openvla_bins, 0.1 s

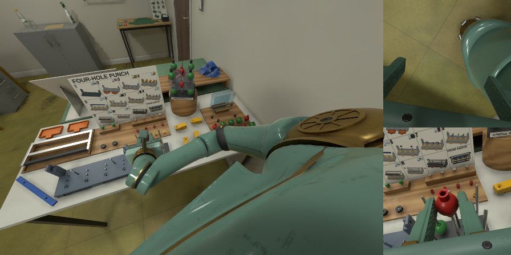R -182 39 523, -28 -42 86, 95 -24 19, 29. L -293 611 366, 0 63 78, 79 -48 39, 110. Base. Head -38 51. Camera 1418, 0 -63 -78

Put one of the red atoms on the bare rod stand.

128 129 129 128 128 128 49 128 128 128 128 128 128 255 128 128 128 128 128
